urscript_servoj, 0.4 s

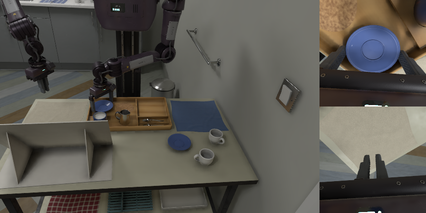R joints 90 93 -121 124 -64 -17 57, 286 -377 163, 0 0 -100, 87 -49 0, 11. L joints 1 -1 -66 85 -10 -86 -57, 218 -131 28, 0 0 -100, 73 -69 0, 110. Torso joints 900. Base. Camera 1239 42 758, -81 11 -58, 8 99 7
servoj([1.5746, 1.6189, -2.1046, 2.1625, -1.1161, -0.2881, 0.9877]) # right
rq_move(229) # right
servoj([0.0190, -0.0117, -1.1575, 1.4855, -0.1736, -1.5010, -0.9982]) # left
rq_move(0) # left
set_torso([0.900])
set_base([0.000, 0.000, 0.0000])

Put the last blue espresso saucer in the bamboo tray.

servoj([0.0117, -0.0119, -1.1495, 1.5278, -0.1802, -1.5411, -0.9992]) # left
set_base([0.000, 0.000, 0.0002])
